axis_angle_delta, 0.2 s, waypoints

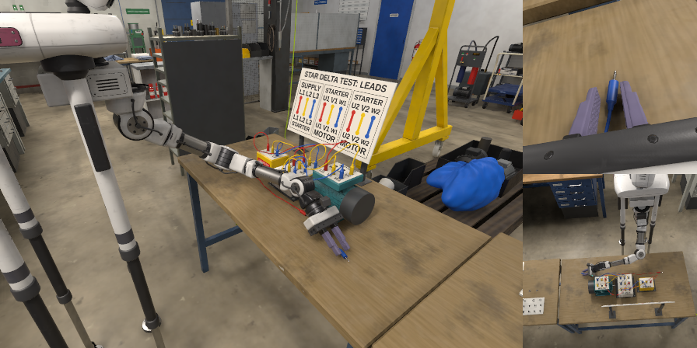R 640 -565 18, 1 -83 -56, -100 -1 0, 27. Base. Camera 96 -963 610, 49 74 -47, 83 -55 -1

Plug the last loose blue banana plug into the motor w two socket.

position: 0.0 0.0 0.0; rotation: 0.04 0.44 0.90 0.1; gripper: 0.0
